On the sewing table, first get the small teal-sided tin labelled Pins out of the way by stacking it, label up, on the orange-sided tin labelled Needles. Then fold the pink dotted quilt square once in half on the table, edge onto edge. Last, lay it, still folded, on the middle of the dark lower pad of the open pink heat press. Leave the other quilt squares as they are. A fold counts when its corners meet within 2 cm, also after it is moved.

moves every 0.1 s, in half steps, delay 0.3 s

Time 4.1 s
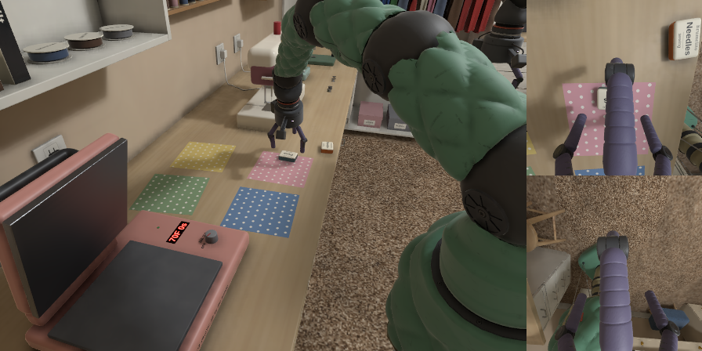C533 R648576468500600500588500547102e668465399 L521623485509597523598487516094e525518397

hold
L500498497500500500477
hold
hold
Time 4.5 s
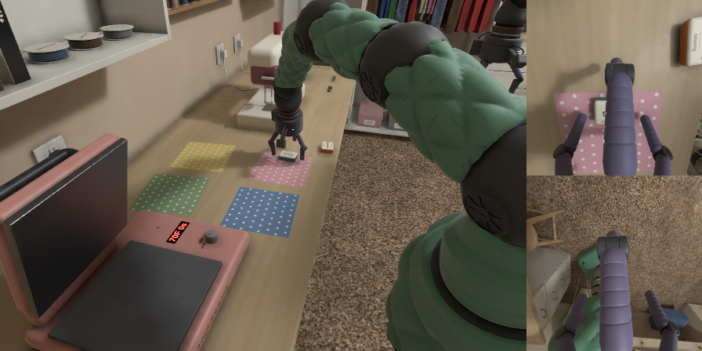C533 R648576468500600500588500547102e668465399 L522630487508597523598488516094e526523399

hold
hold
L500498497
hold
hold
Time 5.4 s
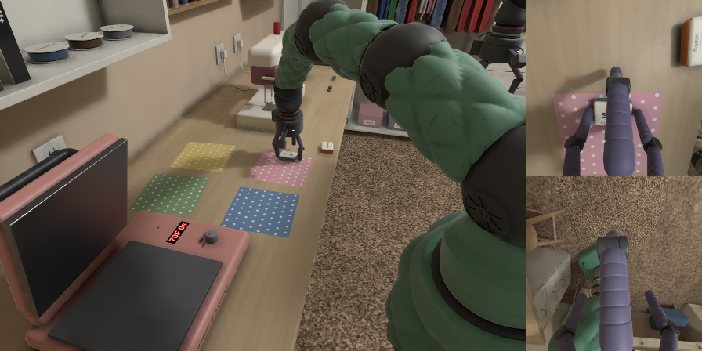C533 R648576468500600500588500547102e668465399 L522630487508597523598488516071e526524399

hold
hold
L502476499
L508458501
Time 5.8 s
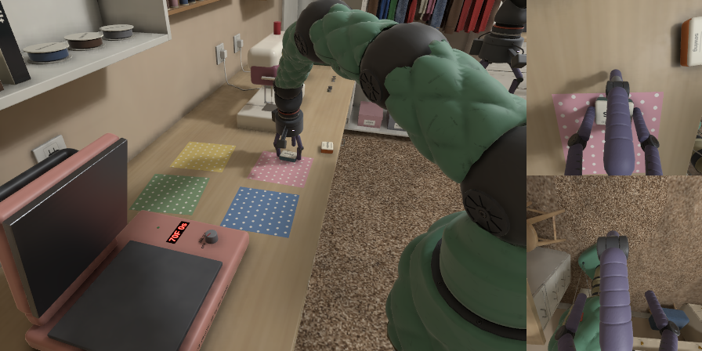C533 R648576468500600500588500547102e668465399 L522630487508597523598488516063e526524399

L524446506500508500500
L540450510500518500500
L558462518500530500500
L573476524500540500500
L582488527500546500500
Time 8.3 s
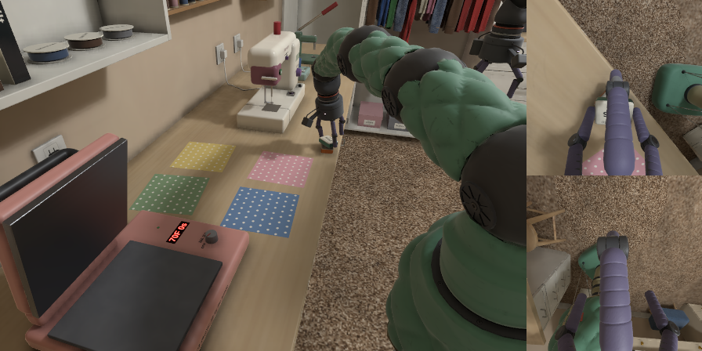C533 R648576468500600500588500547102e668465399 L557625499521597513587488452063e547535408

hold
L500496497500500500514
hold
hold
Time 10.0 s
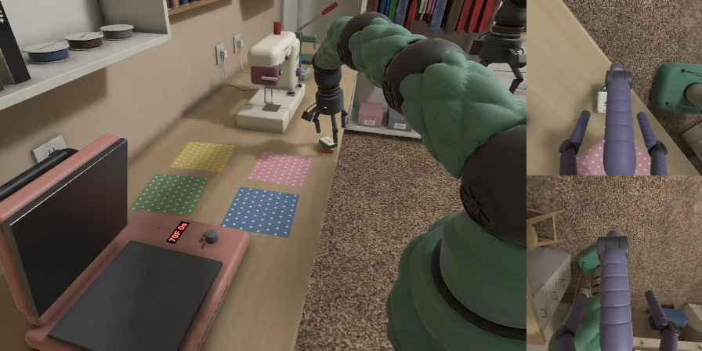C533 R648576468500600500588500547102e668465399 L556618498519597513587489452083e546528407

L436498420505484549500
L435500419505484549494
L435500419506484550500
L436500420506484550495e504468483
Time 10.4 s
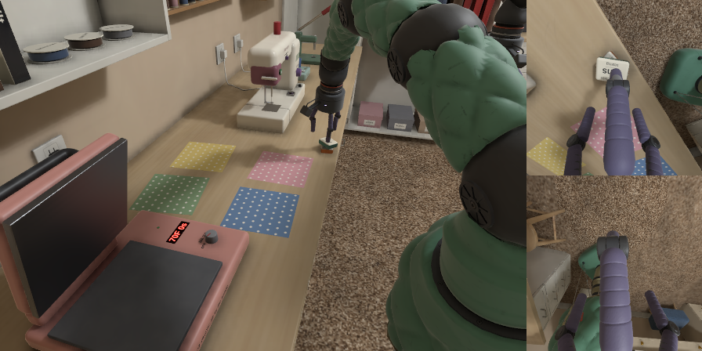C533 R648576468500600500588500547102e668465399 L548614488498599516591509459062e544512401

L436500423505484549500e505482488
L440500428505484546500e506494492
L448498440504486539500e505500496
L461498452503490531500e506506498
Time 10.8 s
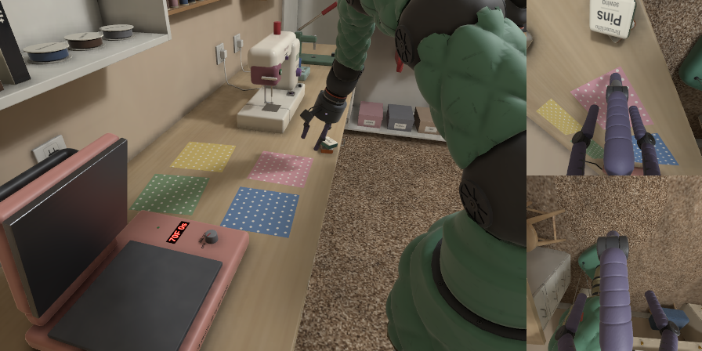C533 R648576468500600500588500547102e668465399 L537615476471594518588533467050e544504396

L475498471
L487498485501496510497
L493496492
hold
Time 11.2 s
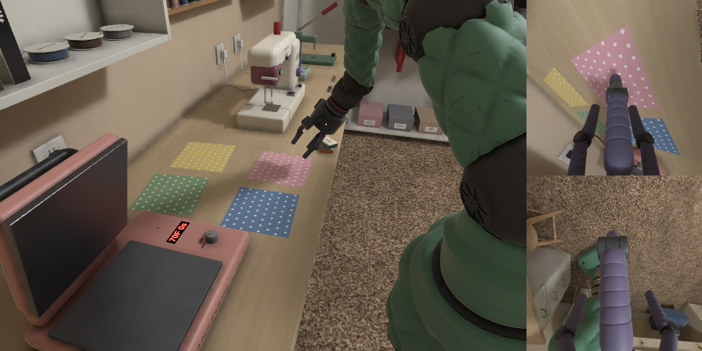C533 R648576468500600500588500547102e668465399 L529615466450585517581553475051e544502395

hold
hold
hold
hold
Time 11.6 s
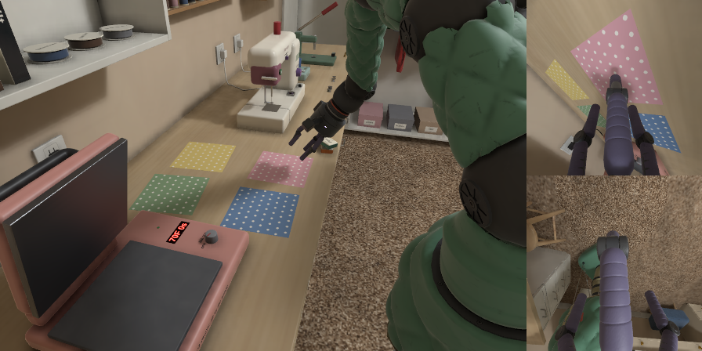C533 R648576468500600500588500547102e668465399 L528615464446583516579556476047e545503394

L494516500
L489536502
L484556503
L483562504
L489558502
L493550501
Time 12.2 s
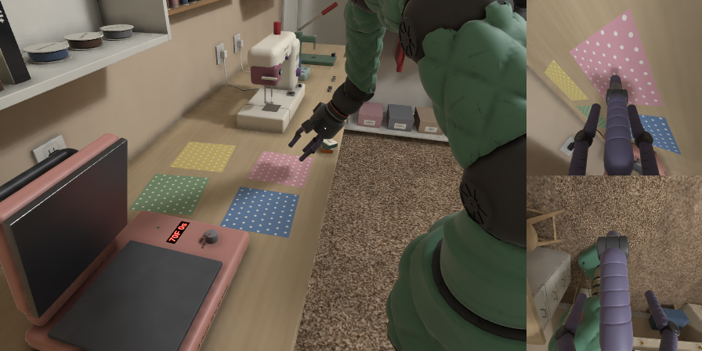C533 R648576468500600500588500547102e668465399 L527618465446583516579556476048e544505395

L496532498
L499516498
hold
hold
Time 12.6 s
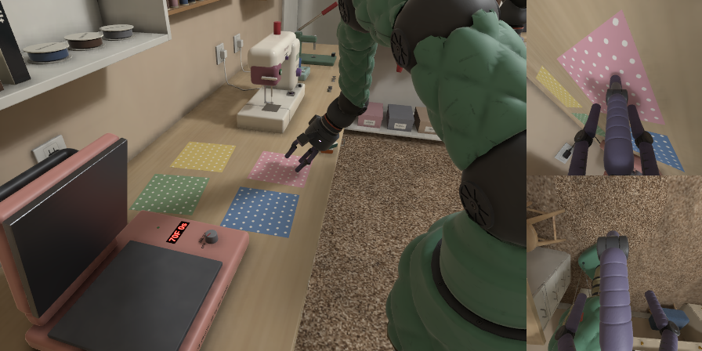C533 R648576468500600500588500547102e668465399 L525627465446583516579556476048e543512398

hold
L515502493
L528502489
L548502482
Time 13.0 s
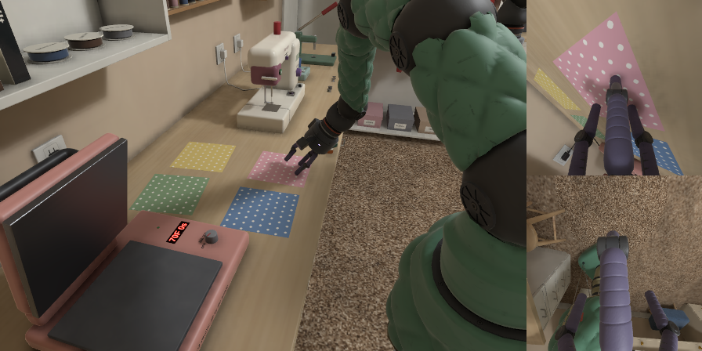C533 R648576468500600500588500547102e668465399 L525629466446582516579557477048e543514399

L561502476
L569502472
L570502474
L561502476
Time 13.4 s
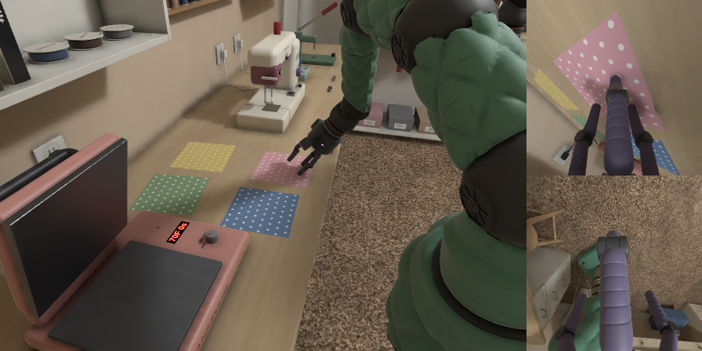C533 R648576468500600500588500547102e668465399 L528629465446582516579557477047e545513399

L550500481
L532494485
L522486489
L529484488
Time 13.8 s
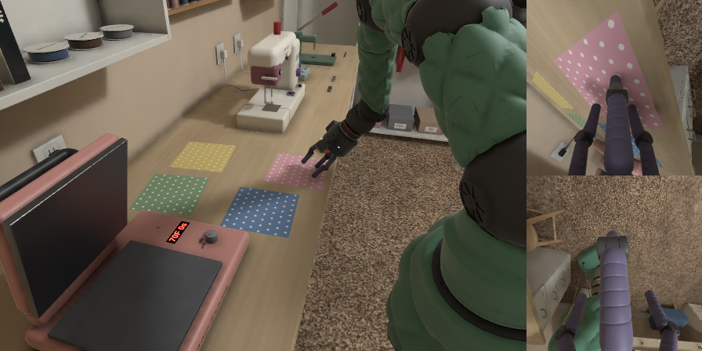C533 R648576468500600500588500547102e668465399 L538629462446582517579557477048e551512399

L545484485
L563494478
L568506475
L555516481
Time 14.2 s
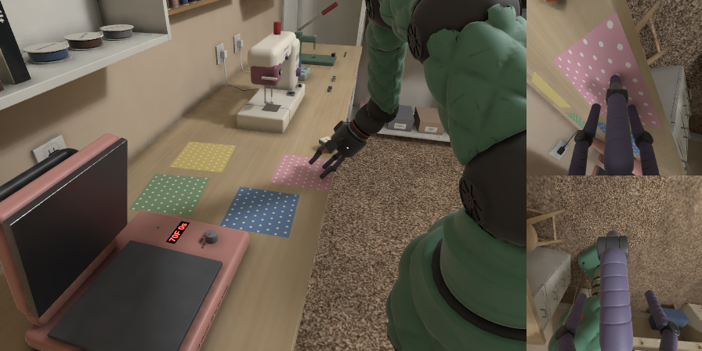C533 R648576468500600500588500547102e668465399 L543628460446583516579556476048e554510398

L534526487
L513532494
L500534497
L496532498
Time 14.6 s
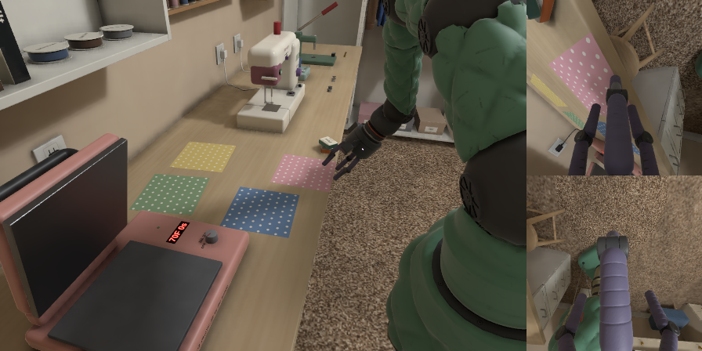C533 R648576468500600500588500547102e668465399 L553629457446583516579556476048e561510398

L496526498500502500491
L499514498
L500504497500500500481
hold
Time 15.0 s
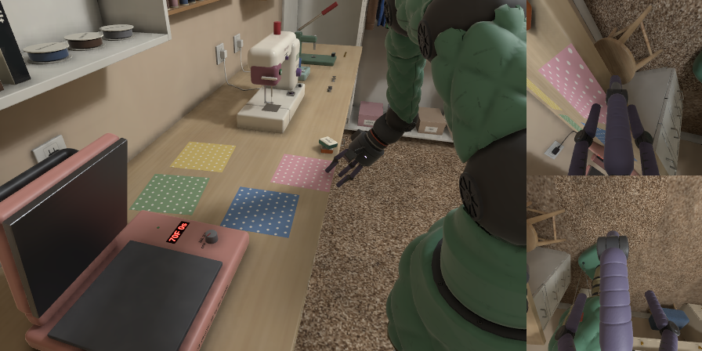C533 R648576468500600500588500547102e668465399 L554634457446583516579556476048e562514400

L500498497500500500473
R499498498 L502502493
L502506490497502497489
L502504490
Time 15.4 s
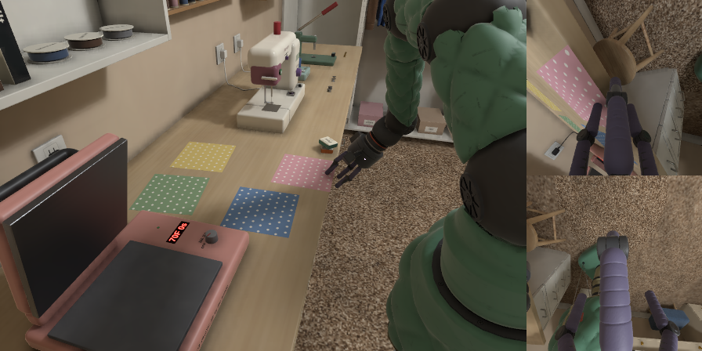C533 R648576468500600500588500547102e668465399 L554635457445582517579557477036e562515400

L502504490499500496493
L502504490497500497494
L502504490
L499496496
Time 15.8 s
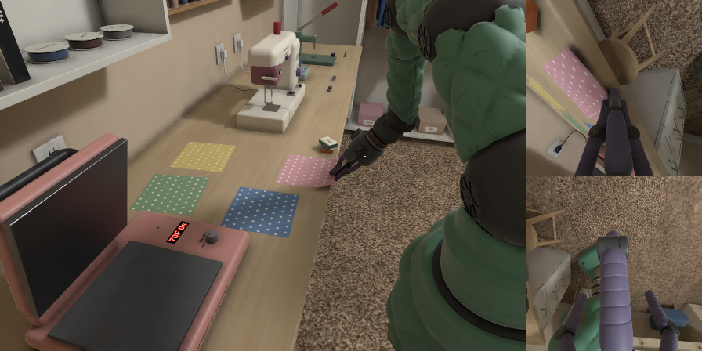C533 R648577468500600500588500547102e668465399 L554633458445581517578558477011e563514400

L499490496
L499488496
L499484496
hold
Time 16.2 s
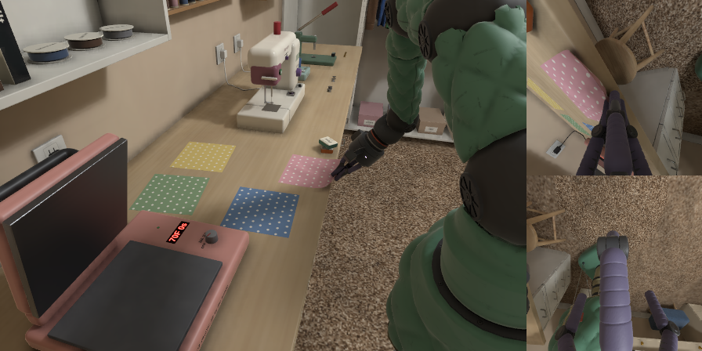C533 R648577468500600500588500547102e668465399 L554634457445582517578557476004e563514400

hold
hold
hold
hold
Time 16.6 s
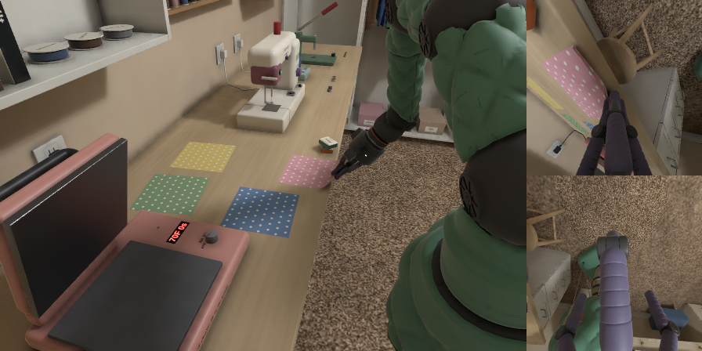C533 R647577468500600500588500547102e668465399 L554632457446582516579557476004e562512399

hold
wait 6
L493482501499500496500
L484468503499500490500
L471452506497500484500
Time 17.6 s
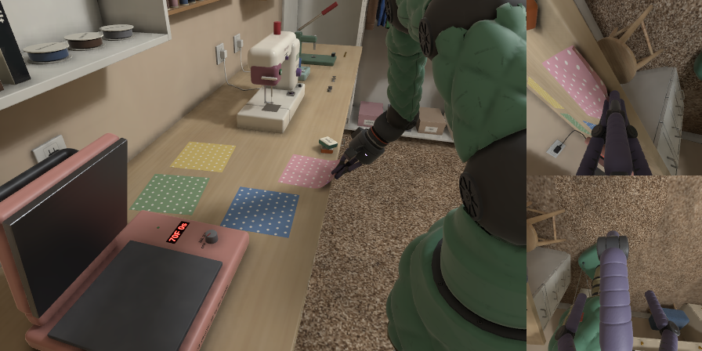C533 R648577468500600500588500547102e668465399 L554632457446582516579557476004e562512399

L461444507496500480500
L450446512492500472500
L439450516491500468500
L429460519490500464500
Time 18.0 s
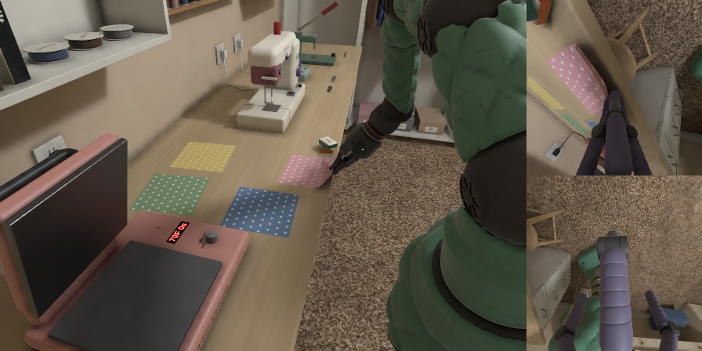C533 R648577468500600500588500547102e668465399 L552628457450585515582552475004e559509398

L425472520489500462500
L425484520490500464500
L429496519490500464500
L438502517492500470500
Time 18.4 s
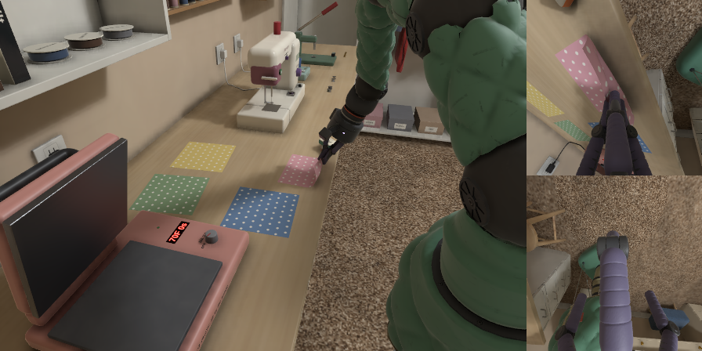C533 R648577468500600500588500547102e668465399 L542621460465593511589536473004e548502395

L451506513493500474500
L467504508
hold
hold
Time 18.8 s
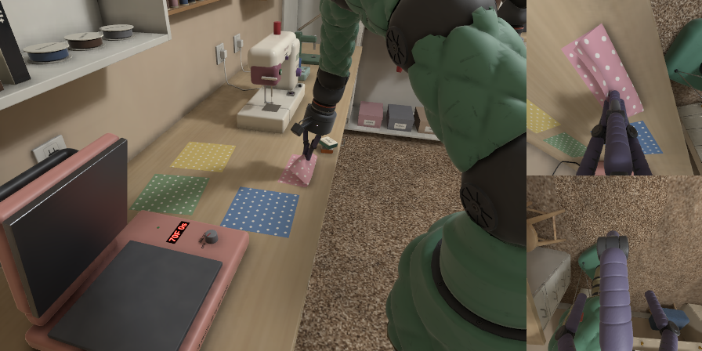C533 R647577468500600500588500547102e668465399 L532620464483598505594518472004e536503394

hold
hold
hold
hold
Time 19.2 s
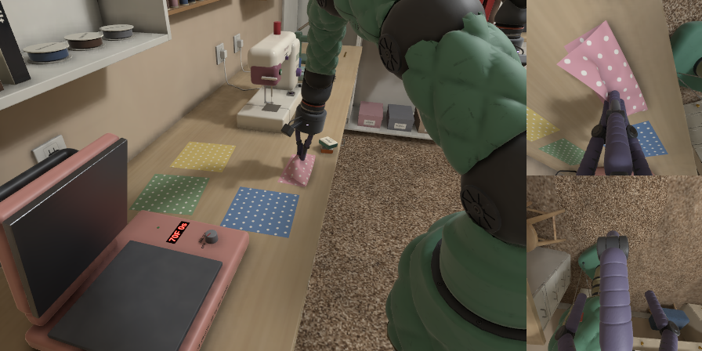C533 R648577468500600500588500547102e668465399 L529621464488599504595512472004e532505394

L500496497500500500512
hold
hold
hold
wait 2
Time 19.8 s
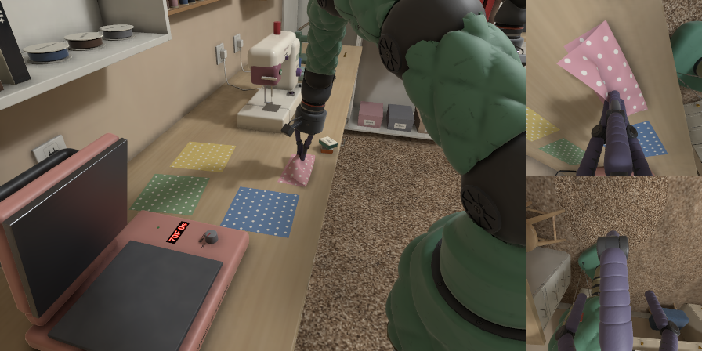C533 R648577468500600500588500547102e668465399 L529621464488599504595512472004e532505394

L499498498502500499514
hold
hold
hold
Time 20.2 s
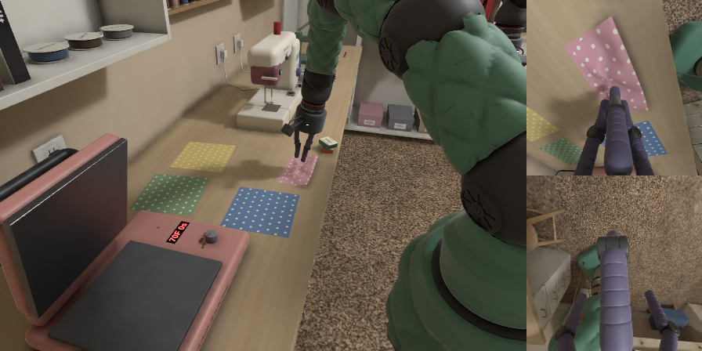C533 R648577468500600500588500547102e668465399 L529621464488599504595512472018e532505394

L500494497
L500480497
L499464496498500501500
L500456494501500507503
L499460490503500516507
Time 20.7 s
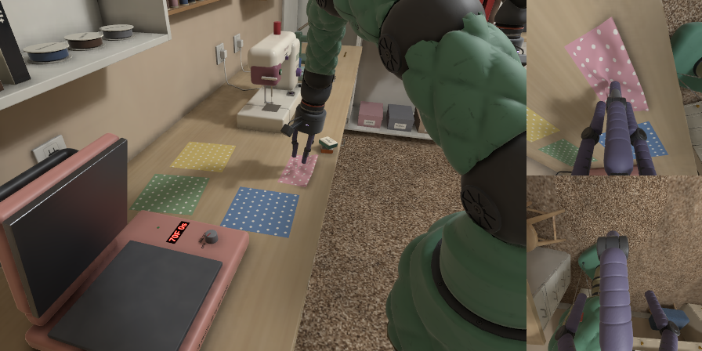C533 R648577468500600500588500547102e668465399 L528621465489599504595512472030e532505394

L499470487508500528500
L498476486510500536512
L499480487513500542500
L499480487514500544504
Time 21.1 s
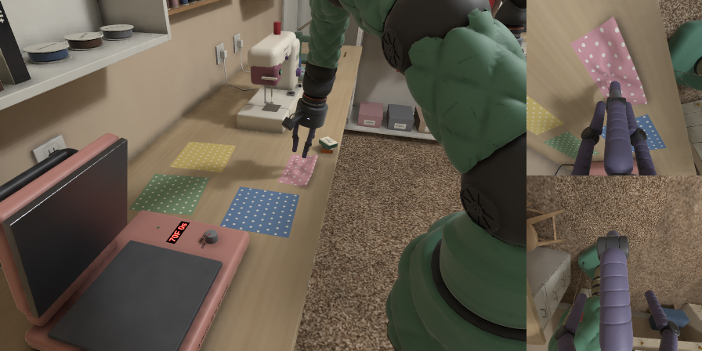C533 R648577468500600500588500547102e668465399 L529616464485599504595515472030e533501392

L499482487513502542500
L499482487513500539500
L501484489510500533500
L501488492508500525500
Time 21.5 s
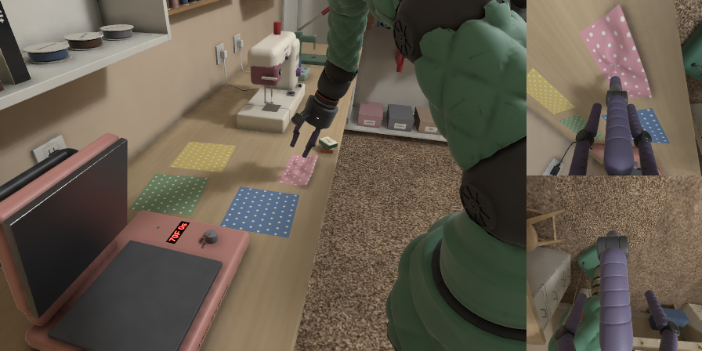C533 R648577468500600500588500547102e668465399 L528613462465593510589536473047e539498391

hold
hold
hold
L500496497501500502500
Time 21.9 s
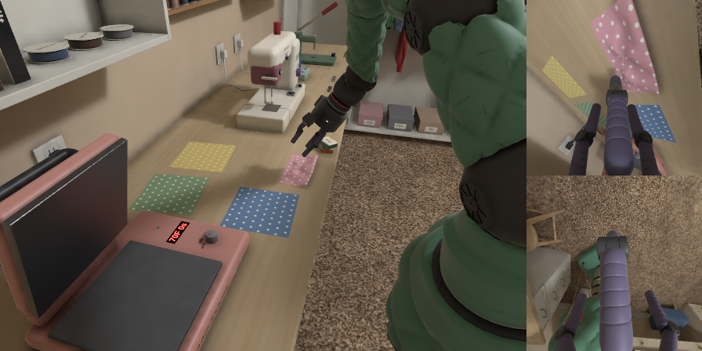C533 R648577468500600500588500547102e668465399 L529611461450585515582552475046e544498391

hold
hold
hold
L497512503500502500500
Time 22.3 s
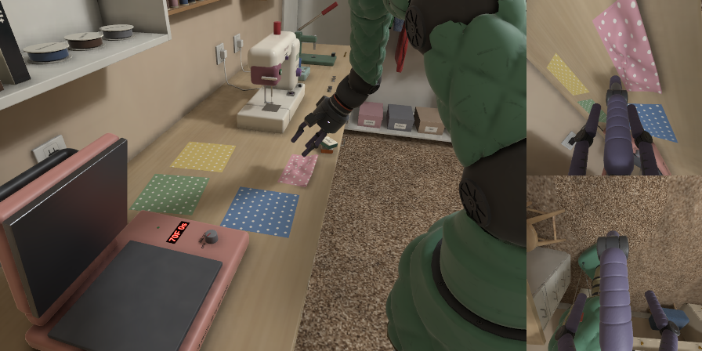C533 R647577468500600500588500547102e668465399 L528610461446583516579556476046e545498391

L495530510
L494556518500504500500
L493570525500506500500
L494572524
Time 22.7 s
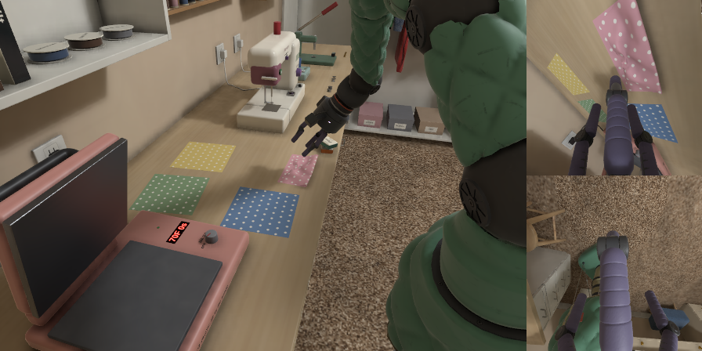C533 R648577468500600500588500547102e668465399 L529611461446582517579557476046e545498391

L494566518
L498554510
L500542503
L500528500
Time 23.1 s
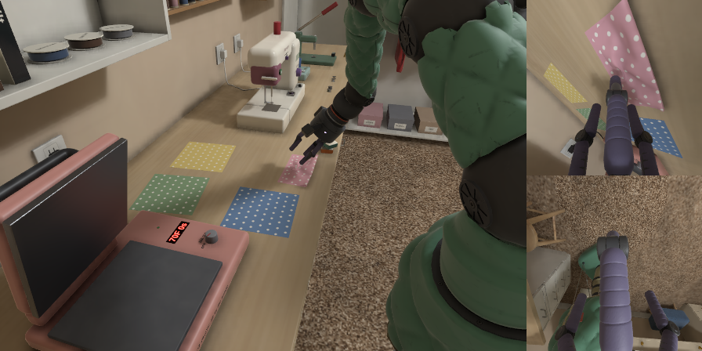C533 R648577468500600500588500547102e668465399 L528621464446583517578557474046e545506396

hold
hold
L499500496
L499500496500502500503
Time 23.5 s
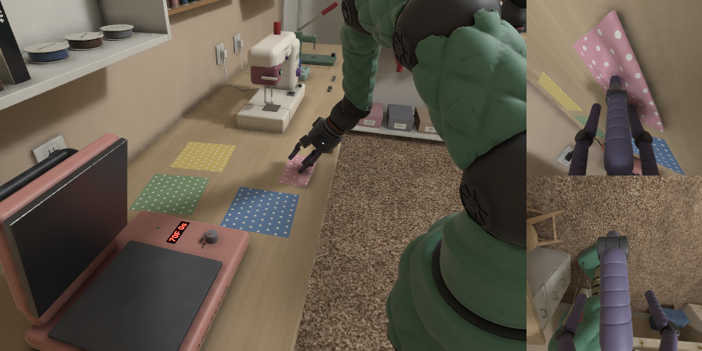C533 R648577468500600500588500547102e668465399 L527629466446582518578557474046e545513398

hold
hold
hold
hold
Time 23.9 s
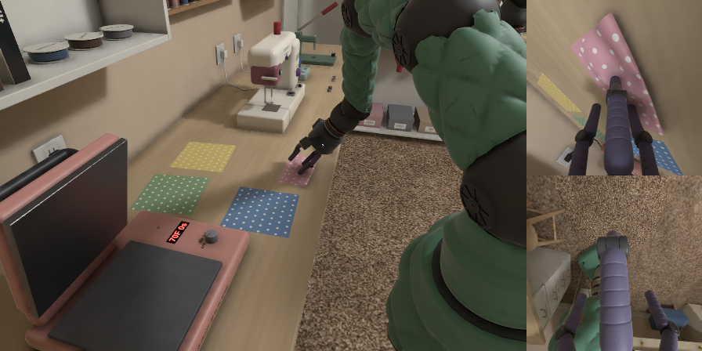C533 R648577468500600500588500547102e668465399 L527629466446582518578557474046e545514398

hold
hold
hold
L515500493500498500500
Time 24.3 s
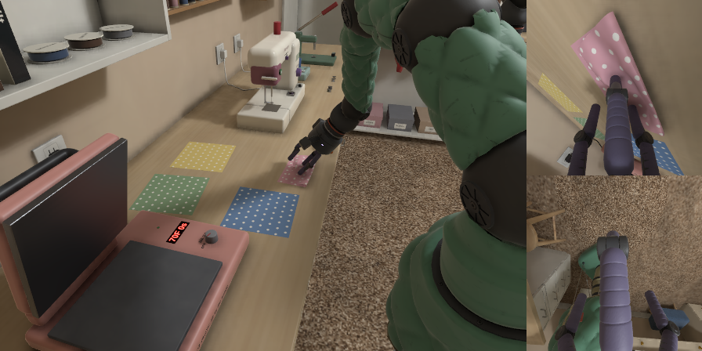C533 R648577468500600500588500547102e668465399 L527629466446582519578557473049e545513398

L532500485
L554500480500496500500
L568500475500496500500
L567500476499494498500
L555498478
L537484484e521484506
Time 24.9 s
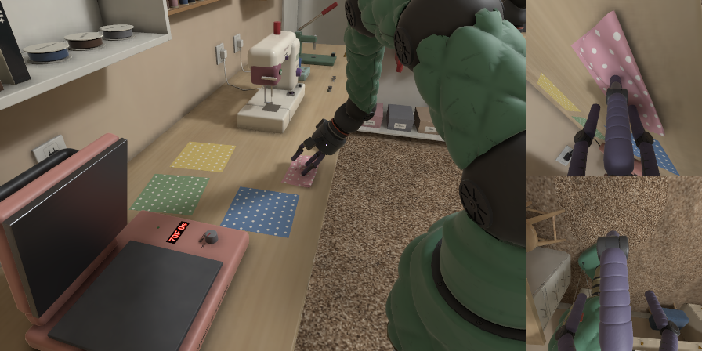C533 R647577468500600500588500547102e668465399 L531629465446582518578557474049e547513398

L524468488
L529462488
L545468485
L567490476
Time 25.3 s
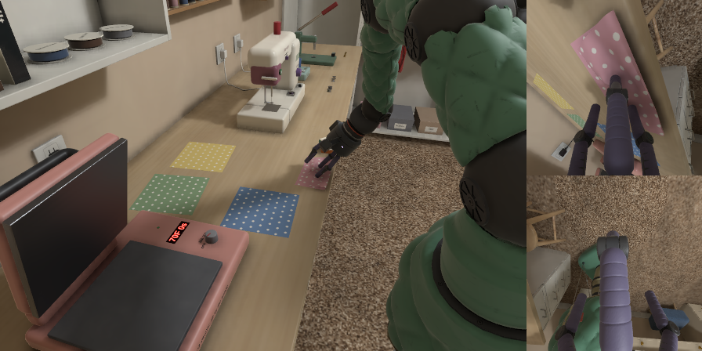C533 R648577468500600500588500547102e668465399 L540629462446582516579557476049e553512399

L577512473
L565532478
L542544485
L516546494
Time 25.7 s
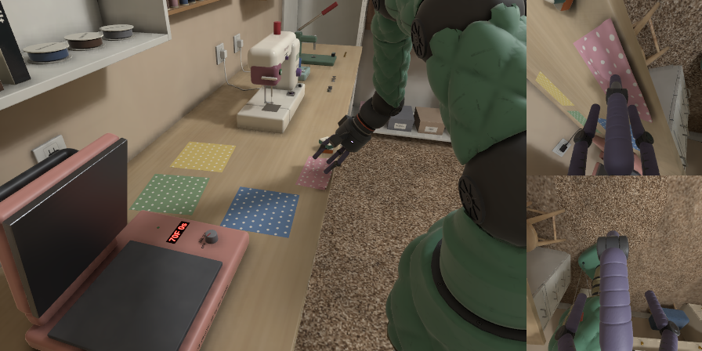C533 R647576468500600500588500547102e668465399 L545624461446583516579556476049e556507398

L502544496
L496536498
L497528497500500500489
hold
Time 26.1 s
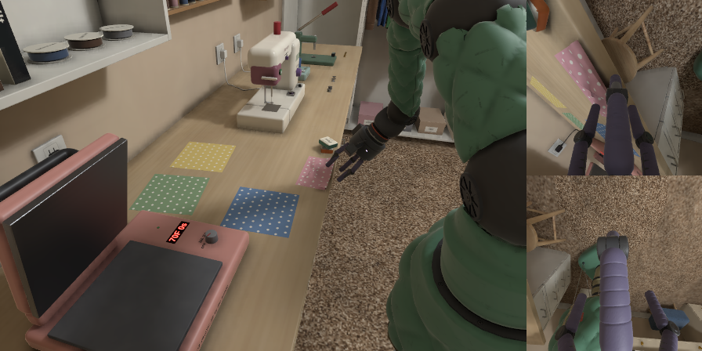C533 R648577468500600500588500547102e668465399 L555631458446583516579556476049e562511400

L499504498500500500480
L500498497
L500504494499500498482
L502504493
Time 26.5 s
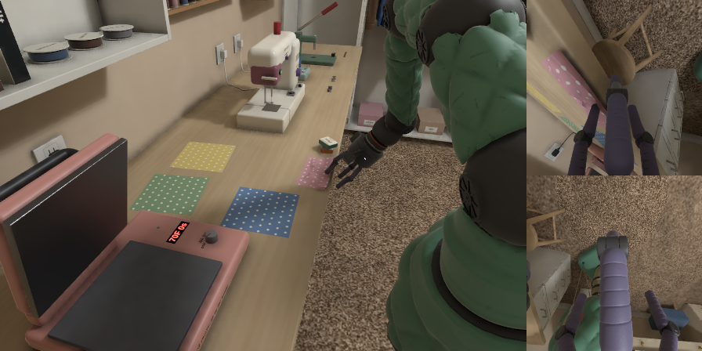C533 R648577468500600500588500547102e668465399 L554636458446582516579557476047e562515401

L502504490499502496485
L502504490
L502506490499502496486
L501504492497500497500
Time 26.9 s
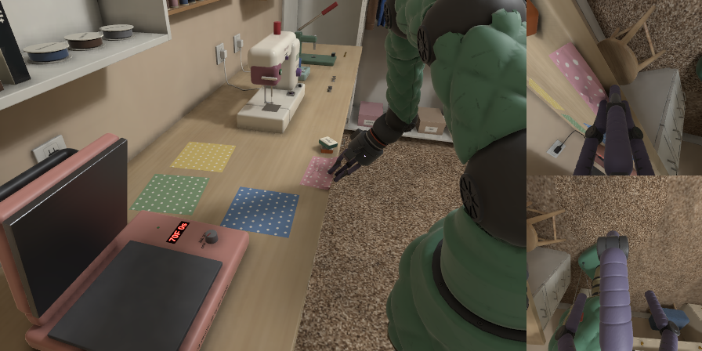C533 R648577468500600500588500547102e668465399 L554634459445582517578558477020e563515401

L502504490
L501500492
L499494493
L498488494
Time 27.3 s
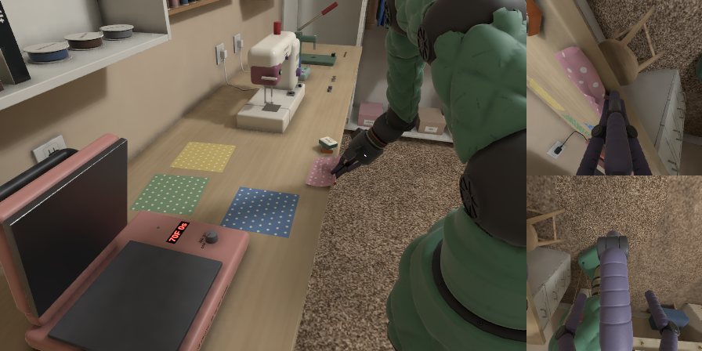C533 R648577468500600500588500547102e668465399 L554633458445582517578558477004e563514401

L497486497
L499486498
hold
hold
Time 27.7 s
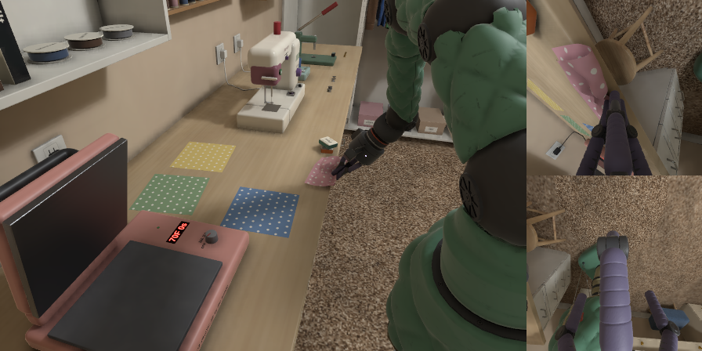C533 R648577468500600500588500547102e668465399 L555633458446583516579556476004e562513400

hold
hold
hold
L493480498
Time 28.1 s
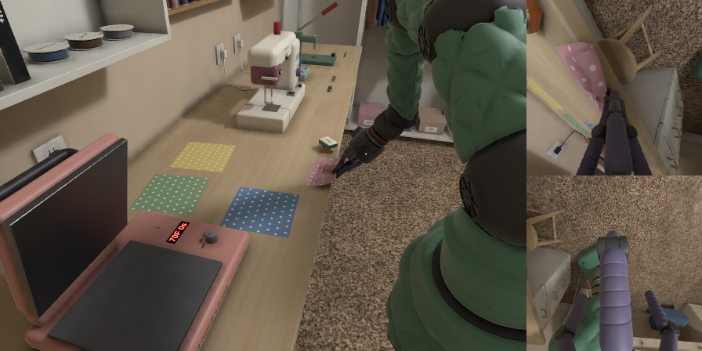C533 R648577468500600500588500547102e668465399 L555632458446583516579556476004e562512400

L487462501
L480442504
L476430505
L468420506
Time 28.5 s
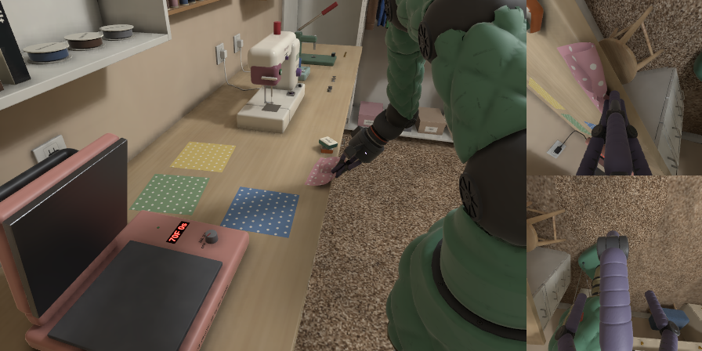C533 R648577468500600500588500547102e668465399 L554631458446583516579556476004e562512400

L464412507
L460406508
L460408508
L464418507
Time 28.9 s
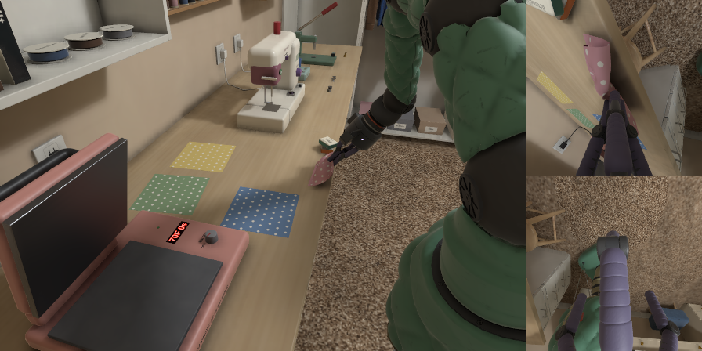C533 R648577468500600500588500547102e668465399 L550620459446583517579556476004e559505397

L473434505
L481456503
hold
hold
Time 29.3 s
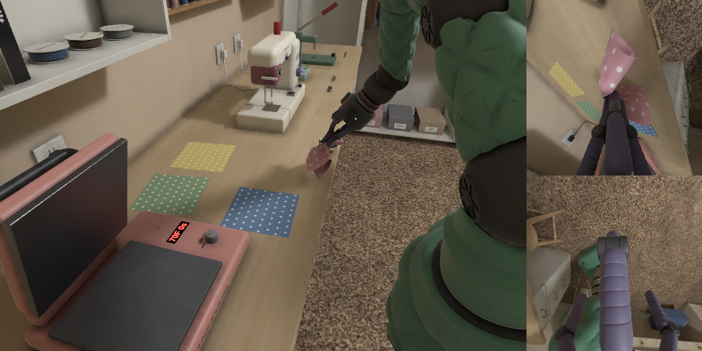C533 R648577468500600500588500547102e668465399 L545608461446583516579556476004e555496392

hold
hold
hold
hold
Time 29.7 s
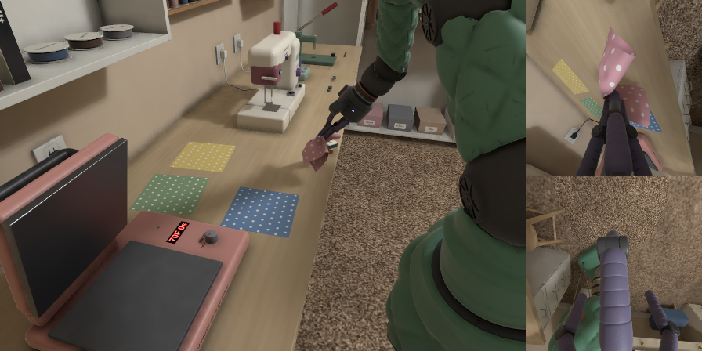C533 R648577468500600500588500547102e668465399 L543603461446583516579556476004e554493391

hold
hold
hold
hold
